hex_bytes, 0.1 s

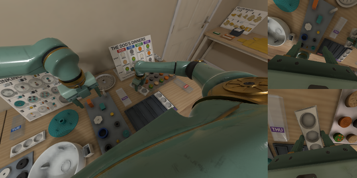R 41 570 440, 0 100 1, 63 0 78, 58. L -191 344 197, 0 100 0, 74 0 67, 74. Base. Camera 634, 0 80 60, 100 0 0

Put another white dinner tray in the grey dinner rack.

6EF7D37F08047FD88190089870184F7FD7FC73C53C800800800
